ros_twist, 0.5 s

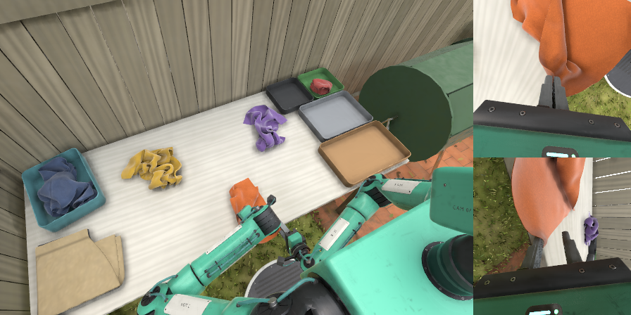R 337 1 28, 90 0 -44, 44 0 90, 34. L 394 146 121, 35 13 -93, -87 -31 -38, 2. Base. Camera 144 320 1067, 47 -25 -85, -44 -90 2

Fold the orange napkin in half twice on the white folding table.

right_twist: {linear: {x: 0.004, y: -0.001, z: -0.006}, angular: {x: 0.01, y: 0.00, z: 0.00}}
right_gripper: {position: 0.029}
left_twist: {linear: {x: 0.000, y: 0.000, z: 0.000}, angular: {x: 0.00, y: 0.00, z: 0.00}}
left_gripper: {position: 0.001}
cmd_vel: {linear: {x: 0.000, y: 0.000}, angular: {z: 0.000}}
